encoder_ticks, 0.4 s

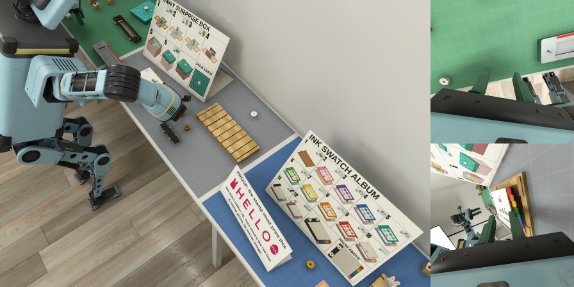R joints -7 130 -16 111 -146 -59 122, 408 -310 60, 14 91 -39, -6 -39 -92, 28. L joints 143 68 -105 140 -79 85 44, 348 260 94, 3 -5 -100, -44 -90 4, 46. Torso joints 380. Base. Camera 7 -1226 1168, 33 42 -84, 79 -61 0
1971,3530,1867,3315,392,1374,3435,28,3677,2824,853,3637,1148,3012,2548,46,380,0,0,2048

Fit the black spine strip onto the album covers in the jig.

1971,3530,1868,3315,392,1375,3435,28,3657,3007,849,3609,1102,3102,2493,46,380,0,0,2048
